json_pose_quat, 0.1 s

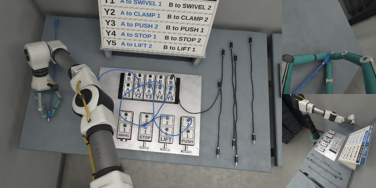R 545 -164 17, -49 48 -73, 35 87 34, 9, tips 0 -12 199, 7 4 198, -10 7 199. Base. Camera 148 -366 1083, 19 -15 -97, -64 -77 -1
{"arm": {"position": [0.545, -0.164, 0.017], "rotation": [0.293, -0.119, -0.922, -0.223], "gripper": 0.009, "thumb": [0.000, -0.012, 0.199], "index": [0.007, 0.004, 0.198], "middle": [-0.010, 0.007, 0.199]}, "base": [0.000, 0.000, 0.000]}

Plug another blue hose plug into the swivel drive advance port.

{"arm": {"position": [0.535, -0.169, 0.031], "rotation": [0.293, -0.099, -0.927, -0.213], "gripper": 0.007, "thumb": [0.000, -0.011, 0.198], "index": [0.008, 0.005, 0.198], "middle": [-0.009, 0.003, 0.198]}}
